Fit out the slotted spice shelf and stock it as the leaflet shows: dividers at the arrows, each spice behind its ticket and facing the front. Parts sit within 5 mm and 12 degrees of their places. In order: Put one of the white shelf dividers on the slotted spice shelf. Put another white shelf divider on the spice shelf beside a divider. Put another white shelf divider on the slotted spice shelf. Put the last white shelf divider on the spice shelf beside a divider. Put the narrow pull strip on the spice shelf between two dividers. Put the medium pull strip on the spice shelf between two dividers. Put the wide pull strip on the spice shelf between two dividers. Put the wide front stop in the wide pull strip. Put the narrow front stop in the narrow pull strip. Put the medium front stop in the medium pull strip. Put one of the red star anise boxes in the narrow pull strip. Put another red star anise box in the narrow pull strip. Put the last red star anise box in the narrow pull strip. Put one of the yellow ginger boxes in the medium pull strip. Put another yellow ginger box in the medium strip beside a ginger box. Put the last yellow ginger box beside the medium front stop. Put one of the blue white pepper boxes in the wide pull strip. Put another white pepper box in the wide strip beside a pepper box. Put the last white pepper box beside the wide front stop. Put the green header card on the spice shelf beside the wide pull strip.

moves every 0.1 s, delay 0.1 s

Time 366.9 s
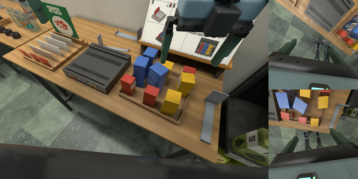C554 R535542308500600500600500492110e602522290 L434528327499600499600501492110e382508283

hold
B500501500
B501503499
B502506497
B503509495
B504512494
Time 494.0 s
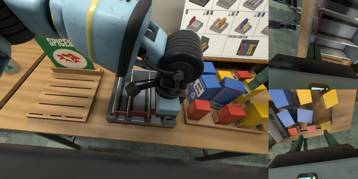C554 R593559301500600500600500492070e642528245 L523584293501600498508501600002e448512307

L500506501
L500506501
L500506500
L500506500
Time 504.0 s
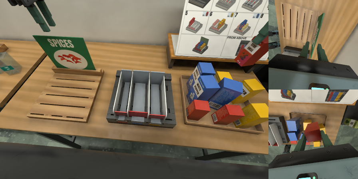C554 R602547337500600501598500520049e627517268 L430547355502600499508501600028e390512292

R450501496500484500500e486495513
R450500496500484500500 Le501498500
R450499496500483500500
R450498497500483501500
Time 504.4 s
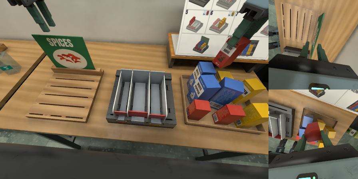C554 R580547335500600500590500544049e621514274 L430547355501600498508502600028e391512292

R452501497500483501500
R452500497500483501500
R451500496500483500500
R450500497500484500500e470494517
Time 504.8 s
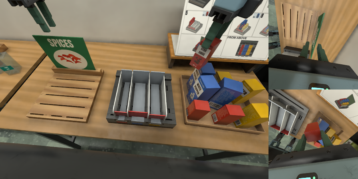C554 R558547334500600500575500566049e612514282 L430547355501600499508501600028e390511292

R450500498500484500500
R451500498500483500500
R451499498500483501500
R452500498500484501500
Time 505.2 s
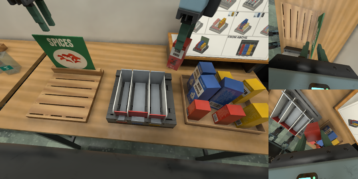C554 R536546332500600500555500583049e597511289 L430546355502600499508501600028e391511292

R451500497501484500500e462495511
R451500496501483500500
R451500496500483500500
R453503496500484500500
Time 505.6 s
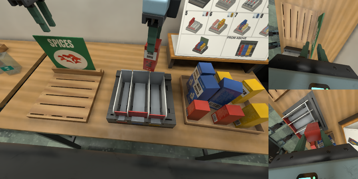C554 R514547331500600500532500595049e580511295 L430547355502600499508501600028e391511292

R457504497500486500500
R468511498500489501500e474503502
R480518498501493501500
R492518499
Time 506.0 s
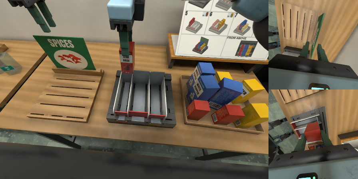C554 R496550330500600499511501599049e564512297 L430547355502600499508501600028e391512292

R497514500500499500500
R499506500
hold
R501500500
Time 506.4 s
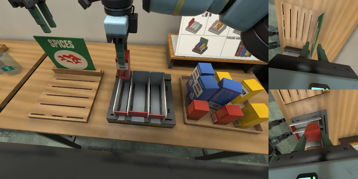C554 R493556330500600500508500600049e562516298 L430548355502600499508501600028e390512292

hold
hold
hold
R500500501
R501502502499500500500
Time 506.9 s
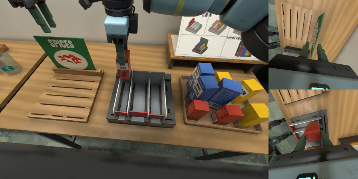C554 R493556330500600500508500600049e563516298 L430548355502600499508501600028e390512292

R501504502
R500505501
R500505500
R500505499
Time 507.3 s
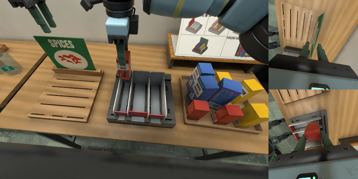C554 R494558330500600499508501600049e563517298 L430548355502600499508501600028e390512292

R500506500
R500506500
R500505500
R500505500
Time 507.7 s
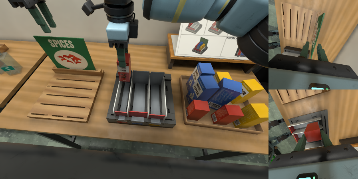C554 R494560330500600499508501600049e563518299 L430548355502600499508501600028e390512292

R500506500
R500506500
R500506500
R500505500
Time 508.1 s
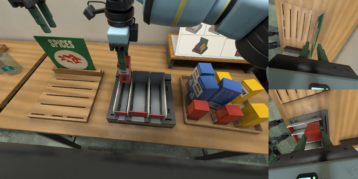C554 R494563330500600499508501600049e563520299 L430548355502600499508501600028e390512292

R500505500
R500505500
R500505500
R500506500
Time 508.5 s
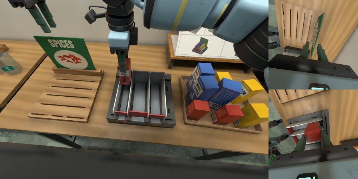C554 R494565330500600499508501600049e564521299 L430548355502600499508501600028e390512292

R500506500
R500505500
R500505500
R500506500
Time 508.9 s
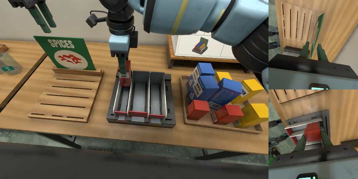C554 R494568330500600499508501600049e564522300 L430548355502600499508501600028e390512292

R500506500e501500500
R500505500
R500505500
R500505500
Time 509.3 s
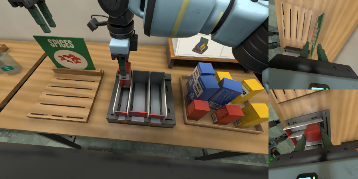C554 R494570330500600499508501600049e564523300 L430547355502600499508501600028e390512292

R500506500
R500505500
R500505500
R500506500
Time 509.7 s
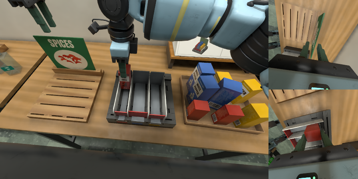C554 R493572330500600499508501600049e564524300 L430547355502600499508501600028e390512292

R500506500
R500505500
R500505500
R500506500
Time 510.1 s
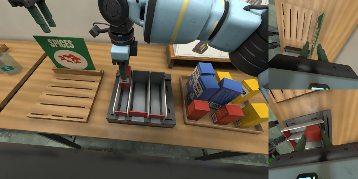C554 R493575330500600499508501600049e564525300 L430547355502600499508501600028e390512292

R501506500
R501504500
hold
R500500500
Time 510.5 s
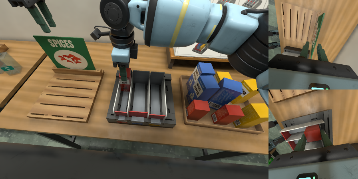C554 R494577330499600499508501600049e565527300 L430547355502600499508501600028e390512292

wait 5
R500500500500500500515
R500500500500500500512
hold
hold
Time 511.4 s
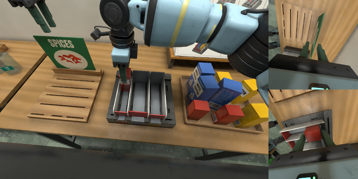C554 R494577330500600499508501600061e565527300 L430547355502600499508501600028e390512292

hold
R500497500
R500492500
R500485500
R500480500
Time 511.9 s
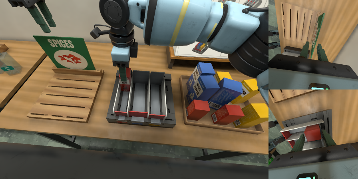C554 R494575330500600499508501600061e565526300 L430547355502600499508501600028e390512292

R500481500
R500486500
R500492500
hold
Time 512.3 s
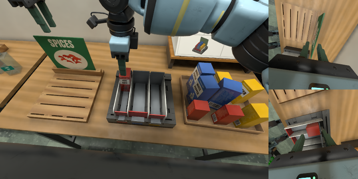C554 R494568330500600499508501600061e564522300 L430547355502600499508501600028e390512292

hold
R504497498499499500500
R509494496499497500500
R516490494500495500500
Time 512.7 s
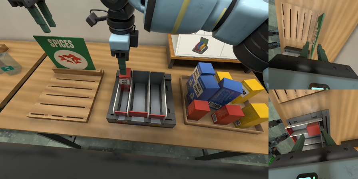C554 R494566330500600498508502600061e565522300 L430547355502600499508501600028e391512292

R521488492500492500500
R524491490500488500500e526494497
R525496489500485500504
R525498490500484500500
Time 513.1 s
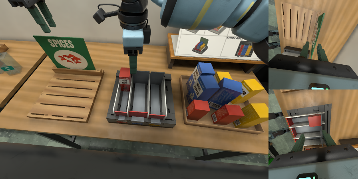C554 R503562326500600499495501600061e574520299 L430548355502600499508501600028e390512292

R526500490500483500497
R526500489500483500500
R526500489500483500500
R526500489500483500500
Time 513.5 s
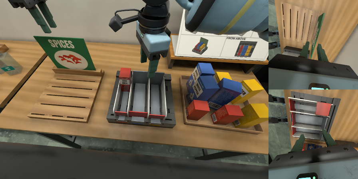C554 R514562322500600499470501595062e586522297 L430548355502600499508501600028e390512292

R526500489499483500500e525501491
R526500490499483499500
R526500490500483499503
R526501489500483500500
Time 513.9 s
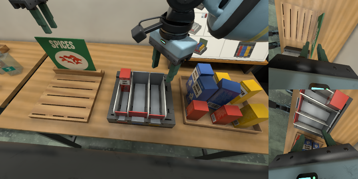C554 R526563317500600499446501584062e597524293 L430549356502600499508501600028e390512292

R525499489500483500500
R525500489500483500500
R526500490500483500500
R526500490500483500500
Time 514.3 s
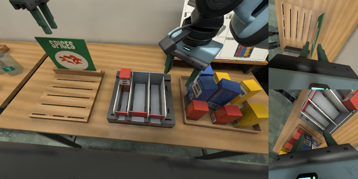C554 R537563312500600500426500567065e608526288 L430549356502600499508501600028e390512292

R526500489500483500500e523498483
R526500489500482500500
R526499489499483500505
R525498490500483500500e520501481
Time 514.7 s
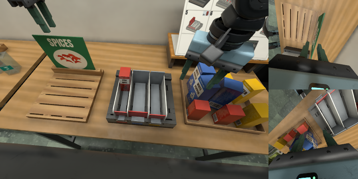C554 R549561307500600500410500545065e619525279 L429547355501600498508502600028e391511292

R526503490500483500497
R524509491500485500500
R519517492500487500500
R511523495500492500500
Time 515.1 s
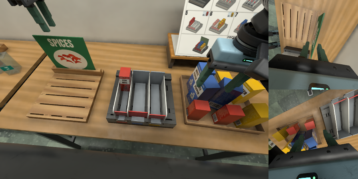C554 R560563302500600500402500521067e628528270 L430547355502600499508501600028e391511292

R504528498
R500528500
R499525501e501508499
R500523500
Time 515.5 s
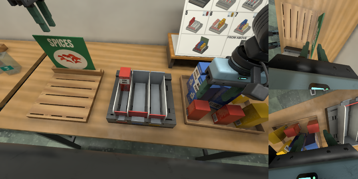C554 R563574301500600500401500514067e631534267 L430547355502600499508501600028e391511292

R500523499
R500523499
R500522500
R500518500
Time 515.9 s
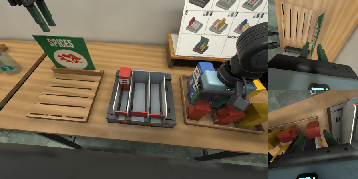C554 R563584301500600500401500514067e631538266 L430547355502600499508501600028e390511292

R500513500
R500507500
hold
hold
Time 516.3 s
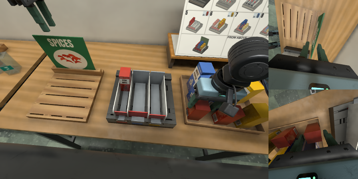C554 R563590301500600500401500514067e631541266 L430547355502600499508501600028e390511292

R500500500500500500477
hold
hold
hold
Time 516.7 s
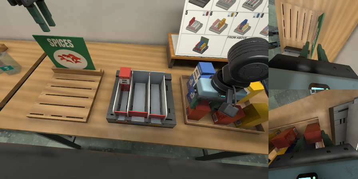C554 R563590301500600500401500514049e631541266 L430547355502600499508501600028e391511292

hold
hold
R500494500500500500494
R500487500
R499479501
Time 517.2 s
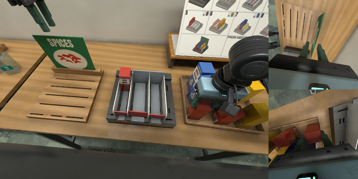C554 R563588301500600500401500514049e631540266 L430547355502600499508501600028e390511292

R499471500
R500462500e497480503
R500455500
R500452500
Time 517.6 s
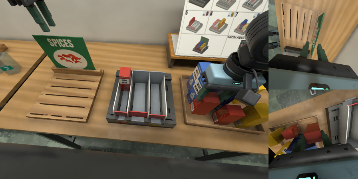C554 R563574301500600500401500514048e631534267 L430547355502600499508501600028e391511292

R499454500499501500500
R491463501499506500500e489476509
R481474501500512499500e485471511
R474487501500516499500 Le500500500
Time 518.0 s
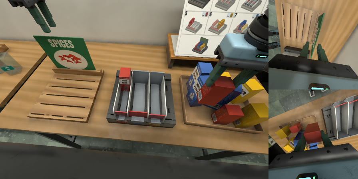C554 R560558302500600499402500520048e628527270 L430548356502600499508501600028e390513293

R472498501500517500500e482487516
R472502501500517500500 Le501506501
R471497502501518501500e479486515
R471502500499518500500 Le501504501
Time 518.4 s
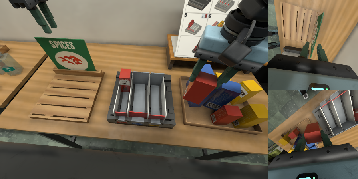C554 R548556302500600499411501545048e620519277 L430549356502600499508501600028e390511292

R470497502501518500500e477487513
R471502500500518500500
R471497501501518501500
R471500500500517500500
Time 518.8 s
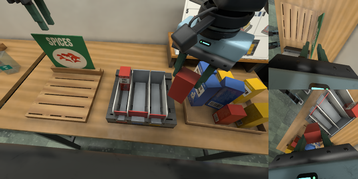C554 R534552302500600500427500568048e609512283 L430545355502600499508501600028e391511291

R471501500499517500500
R470501501500518500500
R470501502500518500500e474490509
R471500501500518501500
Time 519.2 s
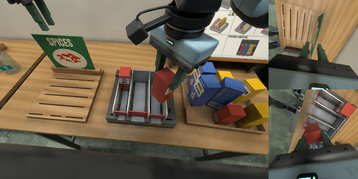C554 R521553302501600500448501585048e598509288 L430546355502600499508501600028e391511292

R471500501500518501500
R471500501500517500500
R471499501500517500500
R471500501501518500500
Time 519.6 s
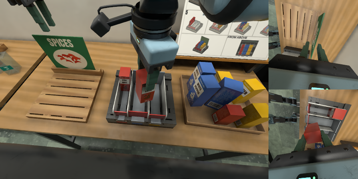C554 R508554303500600499473501596048e586506292 L430546355501600499508501600028e391511292

R472501500501518500500e473491503
R473502500500517500500
R474505501500515501500
R481515501500511500500e483511505
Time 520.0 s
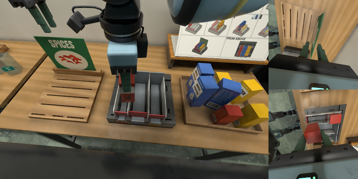C554 R496556304500600500499500600048e574504294 L430548356502600499508501600028e390511292

R489521501500507500500
R495520500
R498513500
R500507499
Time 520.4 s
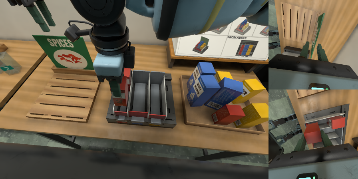C554 R491563304500600499508501600048e568508296 L430546355502600499508501600028e390511292

hold
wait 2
R500501501500501501500
R500503501
R500505500500500501500
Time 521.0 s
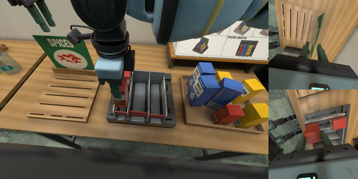C554 R491564304499600500509501600048e569509296 L430547355502600499508501600028e391511292

R500505500
R500505500
R500506500
R500506500
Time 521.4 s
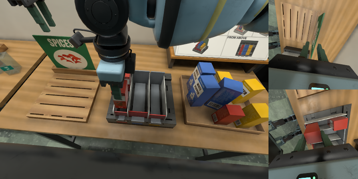C554 R491566304499600500509501600048e569511296 L430547355502600499508501600028e391511292

R500505500
R500505500
R500505500
R500506500
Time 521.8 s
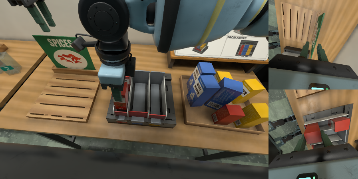C554 R491569304498600500509501600048e569512297 L430547355502600499508501600028e391511292

R500506500
R500506500e500499500
R500505500
R500505500
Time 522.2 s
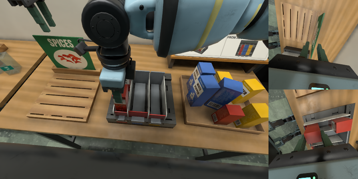C554 R491572304499600499509501600048e569513297 L430547355502600499508501600028e391511292

R500506500
R500505500
R500505500
R500506500
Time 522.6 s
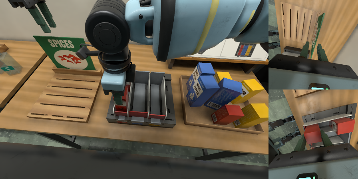C554 R491575304499600499509501600048e569514298 L430548355502600499508501600028e390511292

R500506500
R500505500
R500505500
R500505500
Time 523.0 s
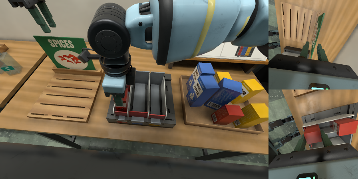C554 R491577304499600499509501600048e569516298 L430548355502600499508501600028e390511292

R499505500
R500504500
R500502500
hold
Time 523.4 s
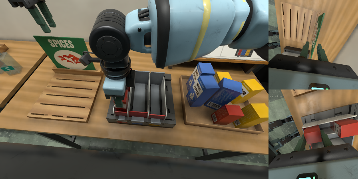C554 R491579304498600500509501600048e569517298 L430548355502600499508501600028e390511292

hold
R500501500500500500514
R500501500500500500512
hold
hold
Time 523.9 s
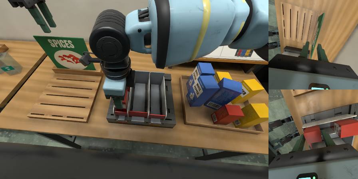C554 R491579304498600500509500600061e569517298 L430548355502600499508501600028e390511292

R500499500
R500495500
R500489500
R501483500
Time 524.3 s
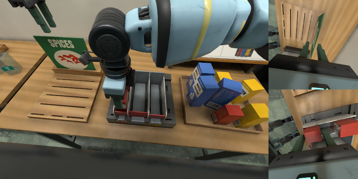C554 R491578304499600500509501600060e569517298 L430548355502600499508501600028e390511292

R501480500
R500483500
R499488500
R500494500
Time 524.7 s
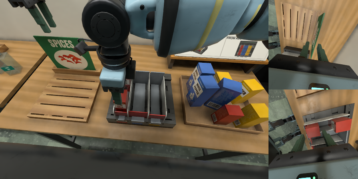C554 R491570304498600500509500600060e569513298 L430548355502600499508501600028e390511292

hold
hold
R501500500
R505498500e504495498
R511496499
